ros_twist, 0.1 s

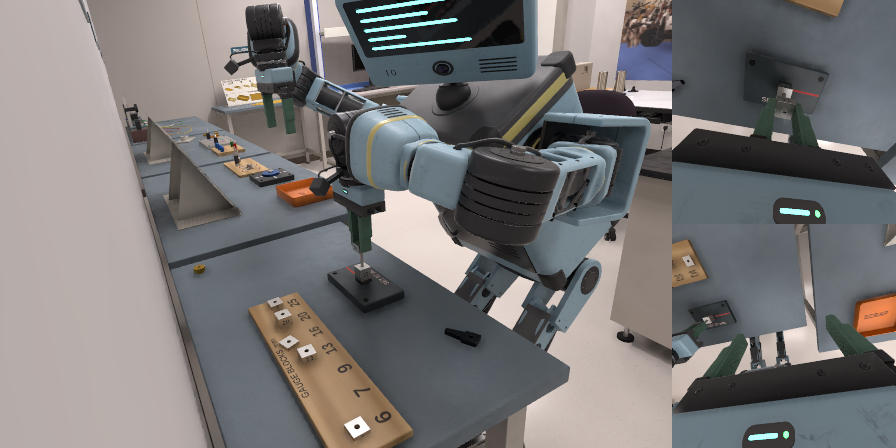R 438 -228 298, 0 -1 -100, 0 -100 1, 110. L 412 55 102, 1 -1 -100, 0 -100 1, 23. Base. Camera 760 687 439, -40 -84 -38, -88 46 -10

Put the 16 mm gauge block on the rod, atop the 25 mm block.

right_twist: {linear: {x: 0.000, y: 0.000, z: 0.000}, angular: {x: 0.00, y: 0.00, z: 0.00}}
right_gripper: {position: 0.110}
left_twist: {linear: {x: 0.003, y: -0.003, z: -0.005}, angular: {x: 0.00, y: 0.00, z: 0.00}}
left_gripper: {position: 0.000}
cmd_vel: {linear: {x: 0.000, y: 0.000}, angular: {z: 0.00}}
